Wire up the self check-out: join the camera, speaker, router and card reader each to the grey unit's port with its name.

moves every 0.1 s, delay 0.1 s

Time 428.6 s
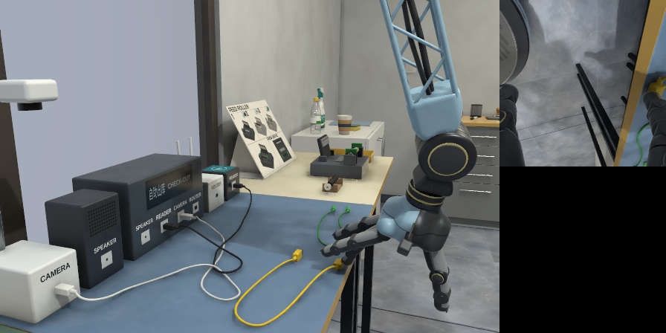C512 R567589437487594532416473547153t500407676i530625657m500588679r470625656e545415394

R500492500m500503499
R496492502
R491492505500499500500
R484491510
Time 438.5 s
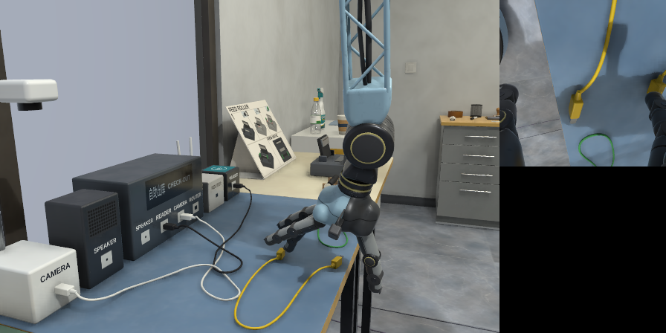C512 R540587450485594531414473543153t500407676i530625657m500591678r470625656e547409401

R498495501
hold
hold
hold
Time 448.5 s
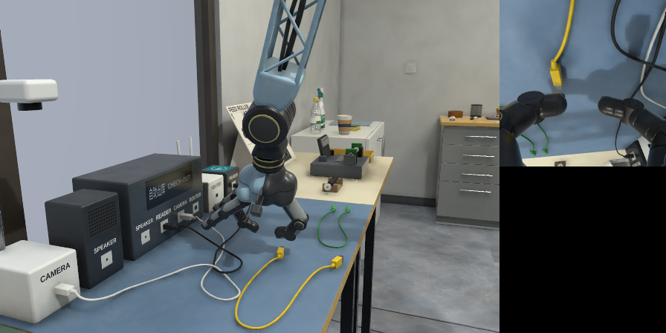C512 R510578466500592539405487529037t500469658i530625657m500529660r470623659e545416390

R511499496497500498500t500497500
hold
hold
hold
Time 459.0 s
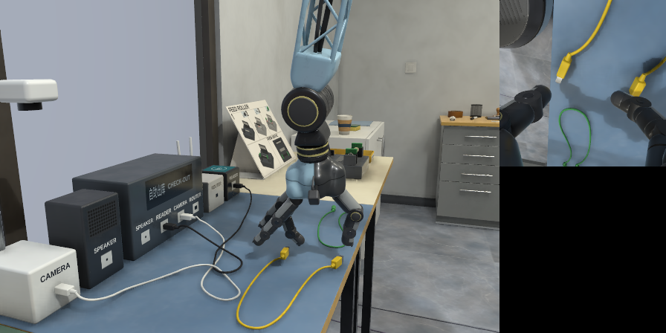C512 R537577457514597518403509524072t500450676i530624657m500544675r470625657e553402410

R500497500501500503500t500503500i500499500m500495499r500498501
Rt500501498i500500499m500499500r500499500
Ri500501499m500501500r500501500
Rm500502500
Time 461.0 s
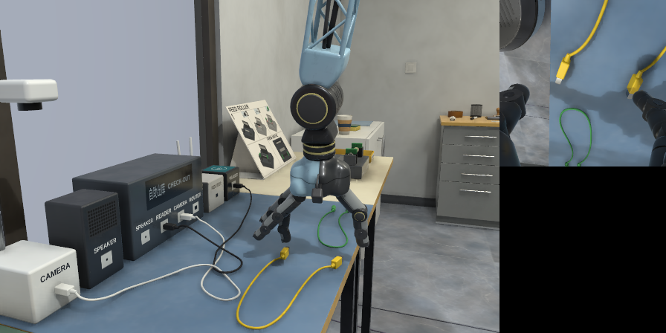C512 R537576456508598520404503527142t500416676i530625657m500581679r470625657e554400410

R501502498501502501500
R501502499500503501500
R501502498500503501500
R501502499500502501500
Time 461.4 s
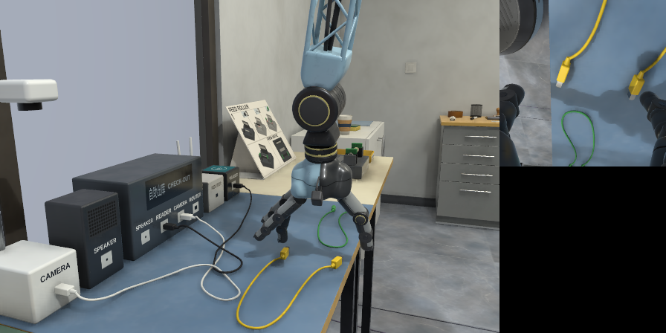C512 R537577456508598520405501530147t500414676i530625657m500584678r470625657e554401410

R501502498501502501500
R501502498501502501500
R501502498500502501500
R501502499500502501500
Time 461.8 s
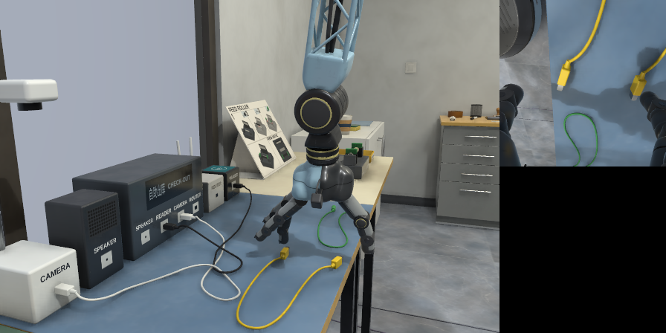C512 R537578455507598520405500533147t500413676i530625657m500584678r470625657e553401408

R501502499500502501500
hold
hold
hold
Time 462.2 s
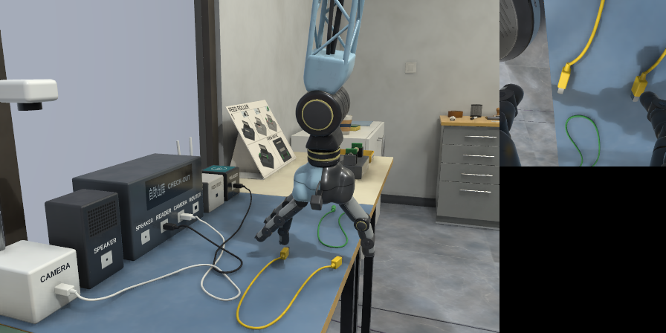C512 R538579455506598520406499535147t500413676i530625657m500584678r470625657e553401409

R501502500501500501500
R501504500501500503500
R501506500502500505500
R501507500502500505500
R501508499501500504500
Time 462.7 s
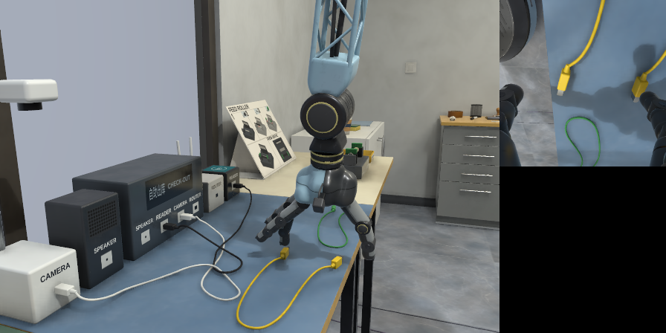C512 R538580455502598522406494535147t500414676i530625657m500584678r470625657e552403409

R500508499501500503500
R500507501
R500507500
R500505500
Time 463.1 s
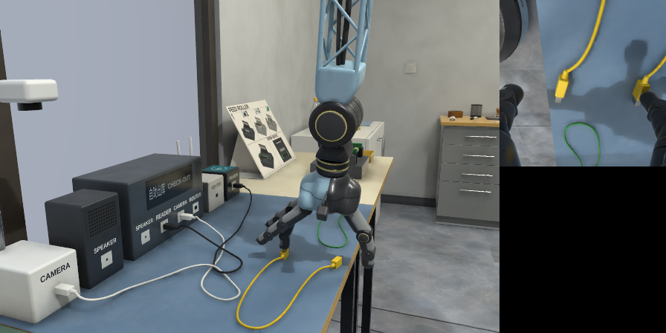C512 R538583455499597523407490535147t500414676i530625657m500584678r470625657e550405410

R501503501
R501502500
R502501499
R503500499
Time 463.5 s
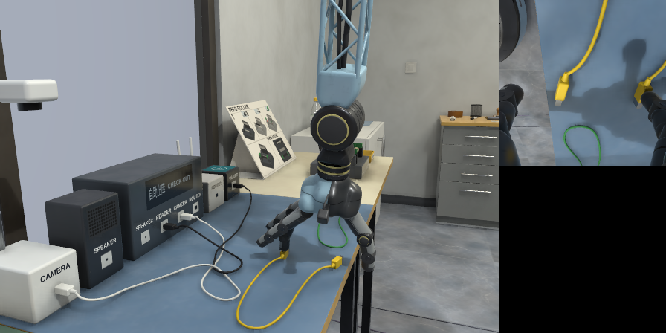C512 R538584454498597524407489535149t500414676i530625657m500585678r470625657e550405410

R504500499m500498501
R504500499
R504500499m500497501
R504500499m500496501
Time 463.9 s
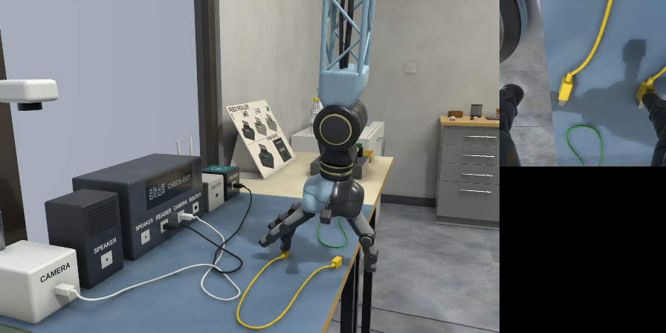C512 R539584454498597523407490535150t500414676i530625657m500587677r470625657e551405410

R504500499
R504501498m500496501
R504501498m500496501
R503502499m500495502
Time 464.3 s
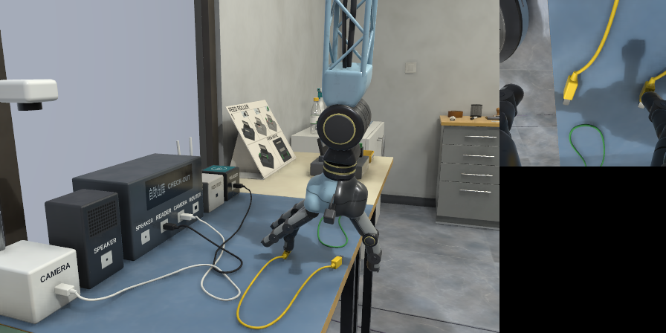C512 R541584453498597524407490535150t500413676i530625657m500586677r470625657e551405410

R503502499
R503502499m500494502
R503502499m500493502
R503503499
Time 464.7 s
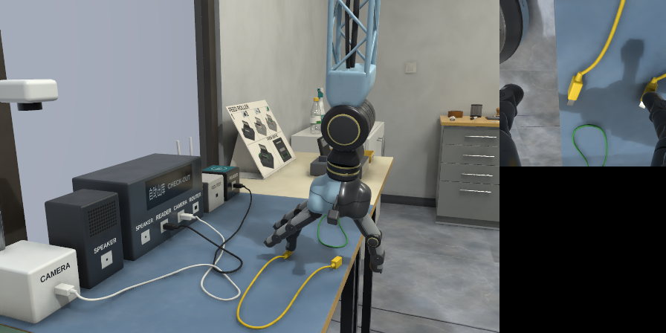C512 R542584453497597524407489535150t500413676i530625657m500586677r470625657e551404410

R503504499m500493502
R503504499
R503502499m500501500
R503503499m500501500
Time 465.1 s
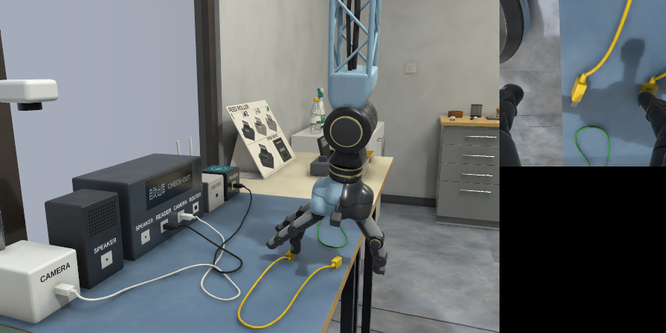C512 R543585453498597524407489535146t500413676i530625657m500582679r470625657e550405410

R502504499
hold
R501503499m500498501
hold
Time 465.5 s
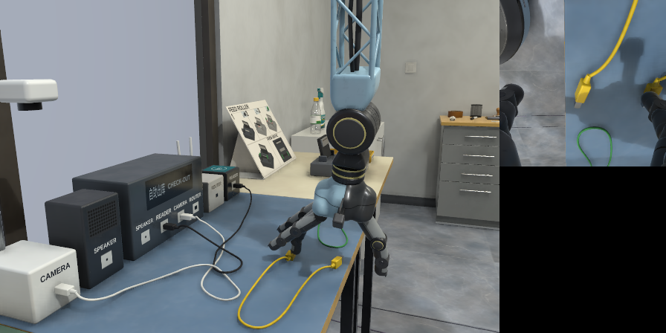C512 R544586452497597524407489535149t500414676i530625657m500585678r470625657e550406411

R500503500
Rm500496501
hold
Rm500495502
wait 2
R499500500499500497500m500494502
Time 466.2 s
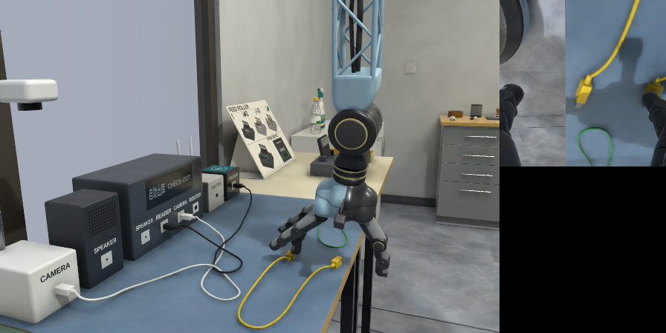C512 R544586452497597524407488535150t500414676i530625657m500586678r470625657e550406411

R498498500498500496500
R497496501497500494500m500494502
R497494501497500493500m500494502
R497493501497500492500
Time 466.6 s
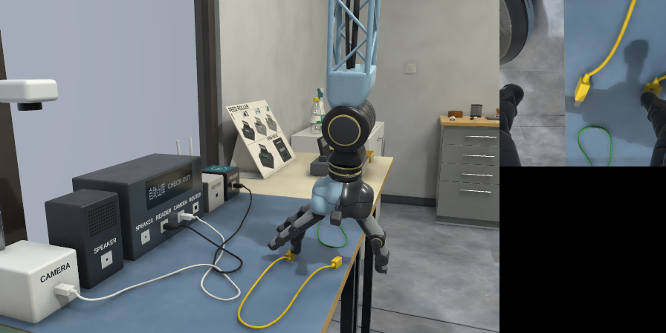C512 R544584452502598521407494535147t500413676i530625657m500584678r470625657e551404411

R497493501497500491500
R497493501497500492500
R497494501497500493500m500497500
R498495501498500494500m500499500
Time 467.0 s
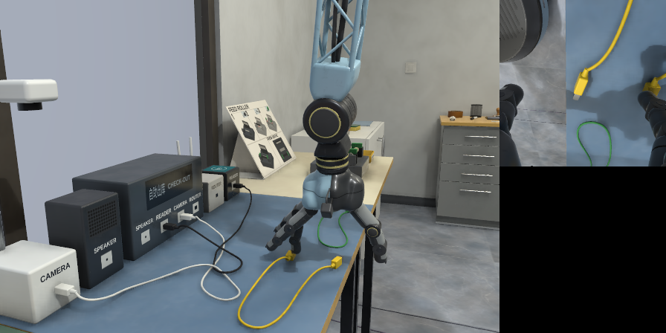C512 R543581453511598518406504535145t500413676i530625657m500581679r470625657e551403410

R498496501499500495500
Rm500503499
Rm500504499
hold
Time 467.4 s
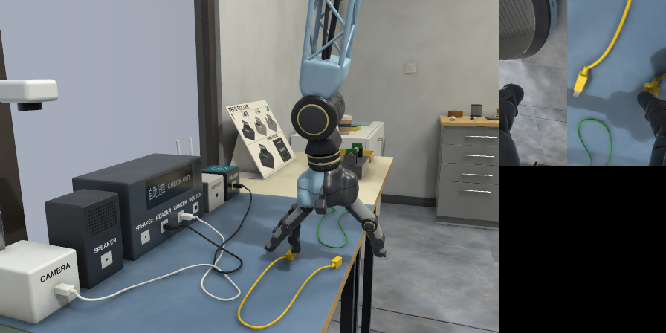C512 R542580453516597517407509535145t500414676i530625657m500582679r470625657e551404408

hold
hold
hold
R497499501t500504500m500497500
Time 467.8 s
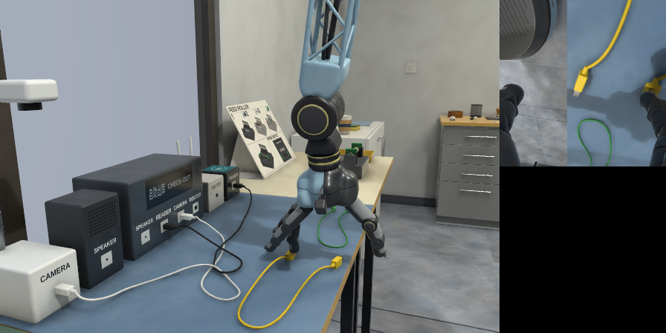C512 R542580453516597517407509535147t500414676i530625657m500584678r470625657e551404408

R494499501t500508500m500494500
R492499502t500510500m500491500
R492499503t500510500m500490500
R492499503t500507500m500491500
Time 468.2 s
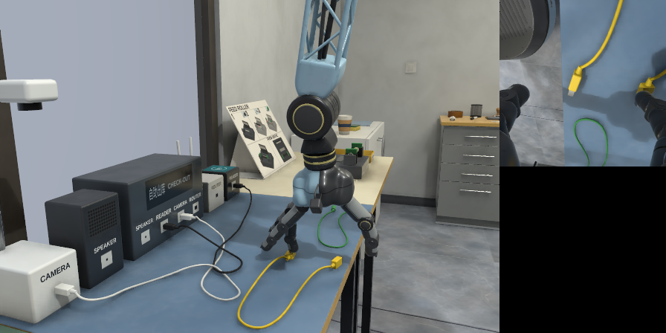C512 R540580454516597517407509535128t500424676i530625657m500574679r470625657e551404408

R493500503t500506500m500496500
R496500502t500502500m500501500
R498500501t500498500i500498501m500495500r500498502
Rt500496499i500500499m500499499r500499500
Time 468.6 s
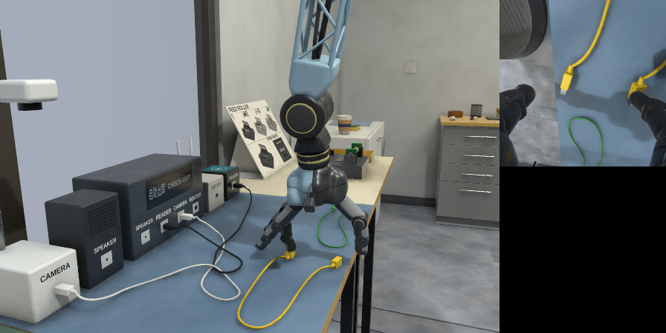C512 R538580454516597517407509535120t500428677i530624658m500571678r470625657e551404409

Rt500501499i500501499m500498499
Rt500502500m500499500
R499501500t500502500m500498500r500503497
R496501500t500504500m500495500
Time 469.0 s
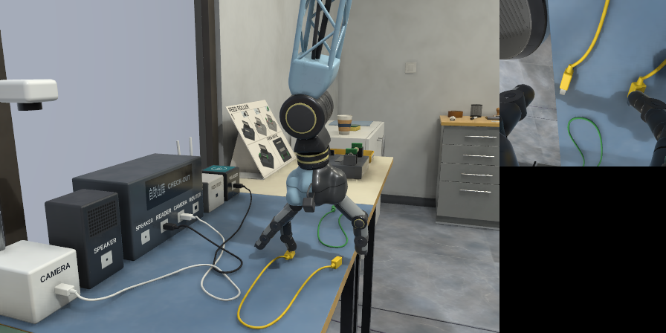C512 R537580454516597517407509535117t500428676i530625656m500568678r470619662e551405409

R494501501t500507500m500492500
R493500502t500510500m500490500
R493500503t500510500m500489500
R493500503t500508500m500494500
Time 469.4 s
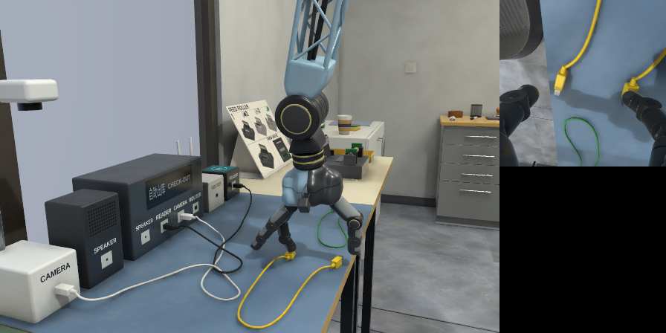C512 R535580455516597517407509535099t500436676i530625656m500558678r470620661e550406409

R494501502t500507500m500495500
R496500501t500507500
Rt500497500i500499501m500495500
Rt500501500i500495504m500490500r500502498
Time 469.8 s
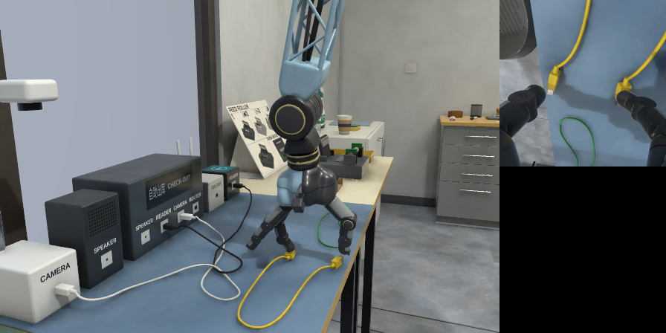C512 R533580456516597517407509535088t500442676i530625657m500553678r470620661e550406409

Rt500499500i500500501m500499500r500505496
Rt500505499i500501499m500502500
Rt500502500m500503500
Rt500504500m500503500r500504496
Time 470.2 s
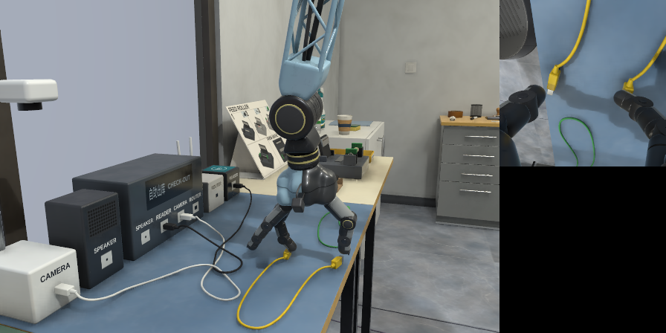C512 R533580455516597517407509535085t500443676i530624657m500551678r470622659e550406409

hold
R500499500
R501496500r500504496
R501492500r500503497
R501491500
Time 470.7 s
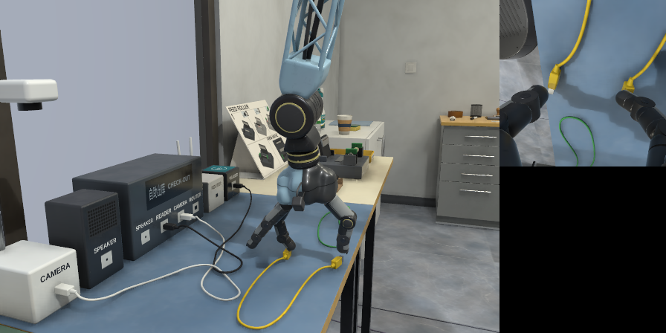C512 R533579455516597517407509535084t500445676i530624657m500552678r470621660e551405408

R501493500
hold
Rr500503497
hold
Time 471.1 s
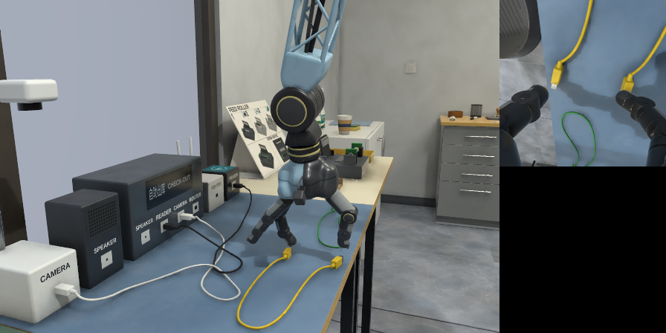C512 R533577455516597517407509535084t500445676i530624657m500552678r470620661e552403408

hold
R501500500500500501500t500497500m500503500r500503497
Rt500494500m500507500
R503500499500500502500t500490500m500510500r500503497
R504501498501500502500t500488500m500511500r500506494
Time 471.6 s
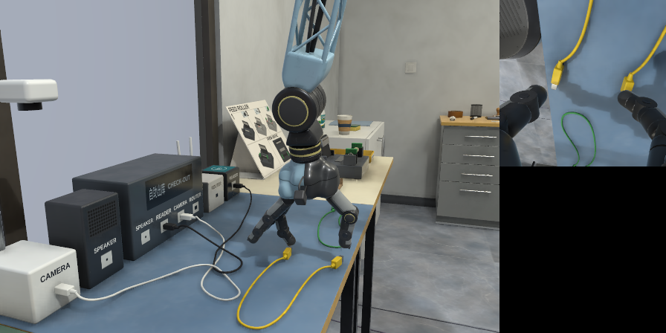C512 R534577455515597517407508535095t500440676i530624657m500558678r470618663e552403409

R505502498501500503500t500488500m500512500
R505502498501500503500t500487500m500512500
R506502499501500503500t500486500m500512500
R506502498501500503500t500488500m500511500
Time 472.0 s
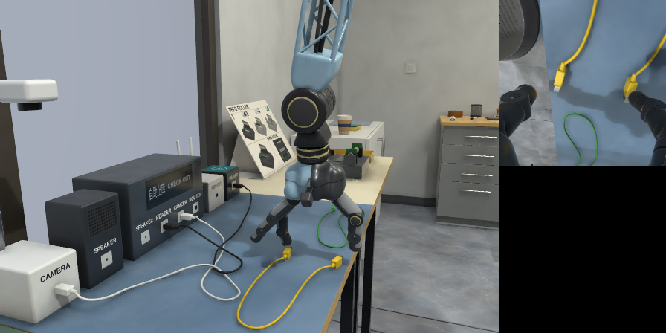C512 R536578455511598518406504535124t500426676i530624657m500573678r470619662e553402409

R505502498501500503500t500488500m500511500
R505502499501500503500t500493500m500508500
R504501500501500502500t500495500
R503501500501500501500
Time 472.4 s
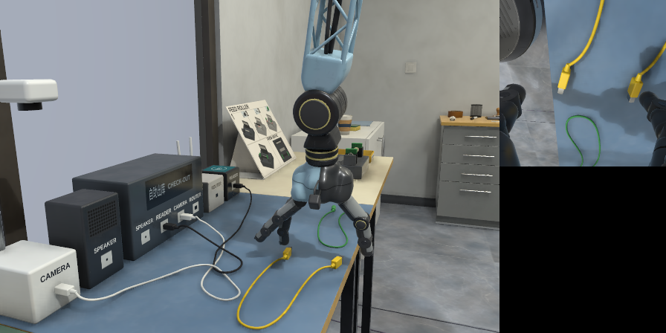C512 R538578454507598520406500535146t500415676i530624657m500584678r470619662e553401409

hold
hold
hold
R501501500500500502500
R501503500501500503500
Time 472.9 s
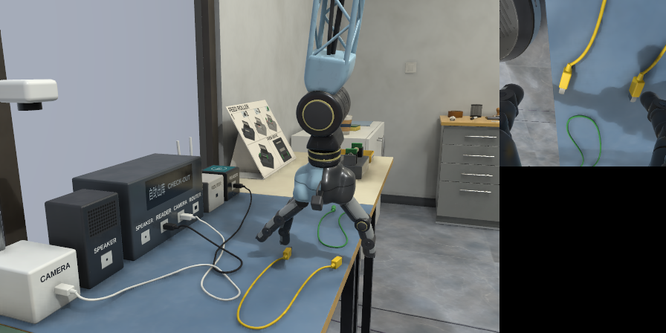C512 R538579454506598520406499535148t500414676i530624657m500584678r470619662e553401409

R502506501502500504500
R502507500502500505500
R503508500502500505500
R503507501
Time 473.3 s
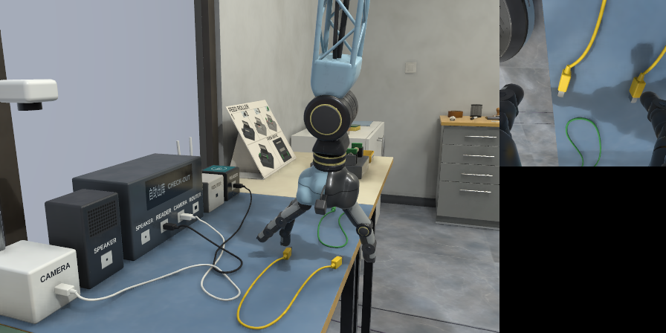C512 R538581454502597522407493535148t500414676i530624657m500584678r470619662e552402409

R501507500500500502500
R500506500500500501500
R500505501
R500504501
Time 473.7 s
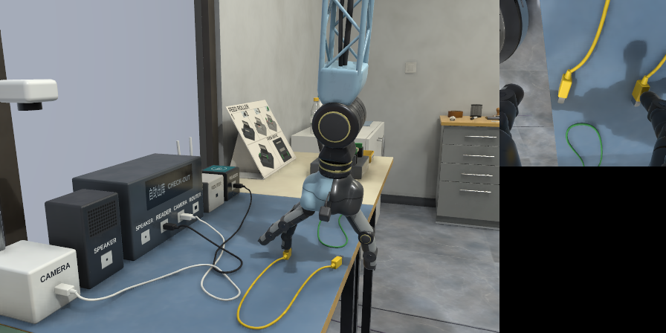C512 R539584455498597523407490535148t500414676i530624657m500584678r470619662e551404411

R501503500
R502501500
R503500499
R503500499
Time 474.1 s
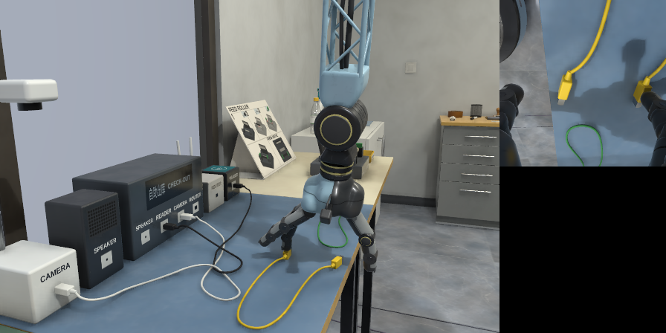C512 R539584455497597524407489535148t500414676i530624657m500585678r470619662e551405411

R504500499
R504500498m500498501
R504500498m500497501
R504500499
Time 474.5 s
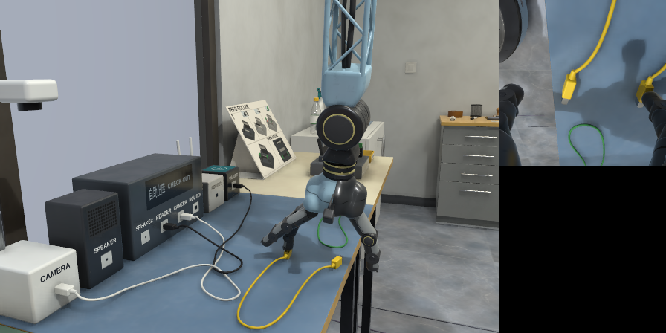C512 R541584454498597523407489535150t500414676i530624657m500587677r470619662e551405411

R503500499m500496501
R503501499m500496501
R503501499m500496501
R504501499m500495501
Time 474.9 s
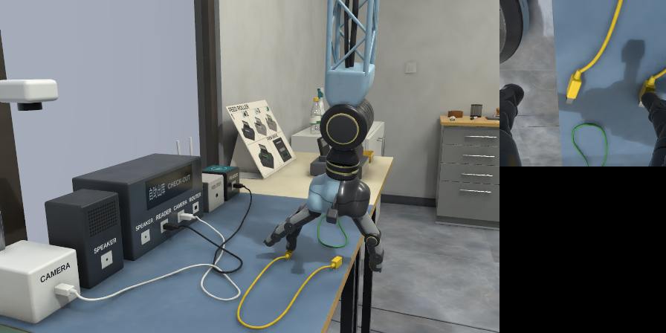C512 R542584454498597523407489535149t500414676i530624657m500586677r470619662e551404411

R504502499
R504502499
R503503498m500495502
R503503498m500494502
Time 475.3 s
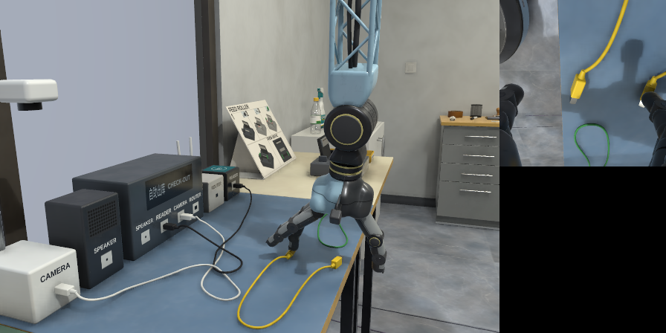C512 R543584453497597524407489535149t500414676i530624657m500586677r470619662e551404411

R503504498
R503504499
R502505499m500496502
R502503499m500501500
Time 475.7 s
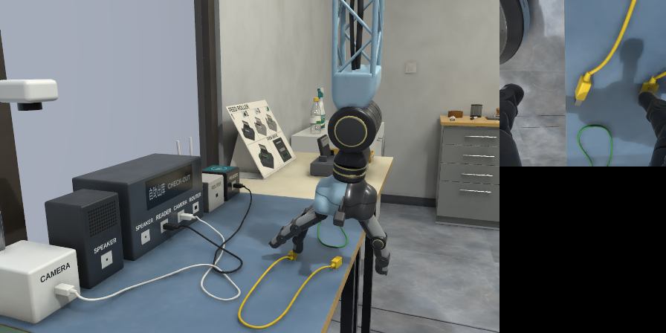C512 R544585453497597524407489535145t500414676i530624657m500582679r470619662e550405411

R502503499499500498500
R501502500499500497500
R499497501498500494500
R497493501497500491500m500498501
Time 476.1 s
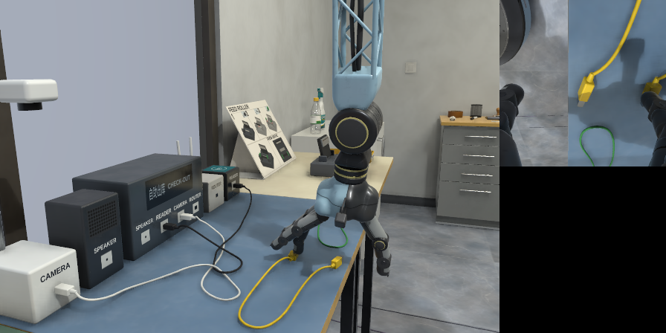C512 R545585452498597523407490535148t500414676i530624657m500585678r470619662e551405411

R495491502496500490500
R495491502496500491500
R495492502497500491500
R496493502497500492500m500501500
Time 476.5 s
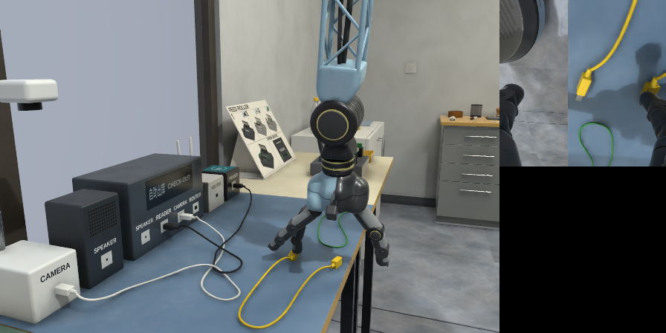C512 R544582453510598519406503535146t500414676i530624657m500583679r470619662e552403410

R496494501498500494500
R497496501498500496500
R498498500
R500499500
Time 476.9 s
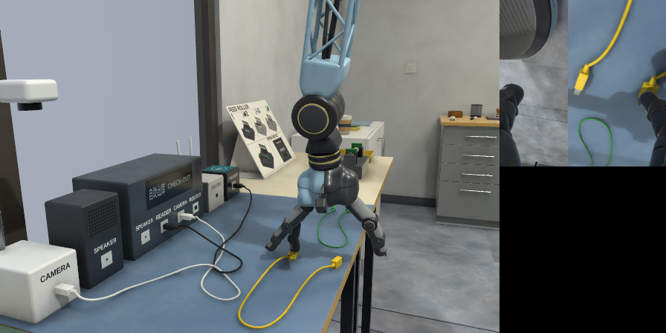C512 R542580453517597516407511535148t500414676i530624657m500584678r470619662e551403410

hold
hold
hold
R499500500t500501500m500499500
